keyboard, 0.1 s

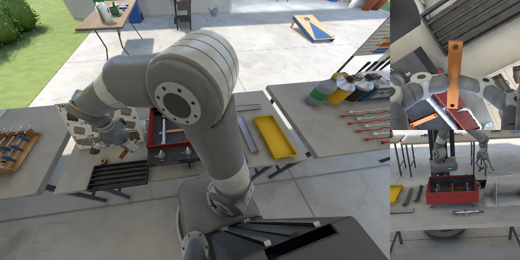R -325 563 288, 1 100 0, -91 1 42, 10, tips 0 -19 158, 30 104 173, 0 14 161, -30 95 177. Base. Head -15 55. Camera 774, 0 82 57, 100 0 0

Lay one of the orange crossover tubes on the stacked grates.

> a18 f6 s7 q3 x10
